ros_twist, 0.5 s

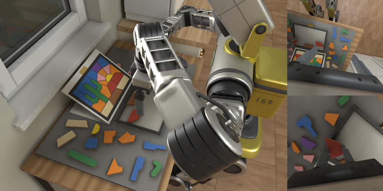R 367 -122 71, 0 -1 -100, -72 69 0, 40. L 269 211 330, 0 0 -100, 0 100 0, 110. Base. Camera 132 637 839, 22 -63 -75, -94 -33 0

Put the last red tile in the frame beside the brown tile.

right_twist: {linear: {x: 0.001, y: 0.104, z: -0.004}, angular: {x: -0.01, y: 0.00, z: 0.73}}
right_gripper: {position: 0.037}
left_twist: {linear: {x: 0.000, y: 0.000, z: 0.000}, angular: {x: 0.00, y: 0.00, z: 0.00}}
left_gripper: {position: 0.110}
cmd_vel: {linear: {x: 0.000, y: 0.000}, angular: {z: 0.000}}
